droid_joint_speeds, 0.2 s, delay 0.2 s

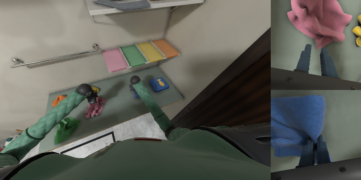R joints 10 8 -24 106 5 -100 13, 675 -86 824, 22 -1 -97, -22 97 -6, 7. L joints 12 48 -35 128 38 -97 -28, 556 276 911, 17 4 -98, 96 22 18, 20. Torso joints 854. Base. Head -9 54. Camera 132 -7 1603, 57 -9 -82, -15 -99 0

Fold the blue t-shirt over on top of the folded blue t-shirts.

[0.02, 0.07, 0.15, 0.20, 0.16, -0.10, -0.06, 0.96, 0.00, 0.00, 0.00, 0.00, 0.00, 0.00, 0.00, 0.82, 0.000, 0.000, 0.000, 0.00, 0.00, 0.00]
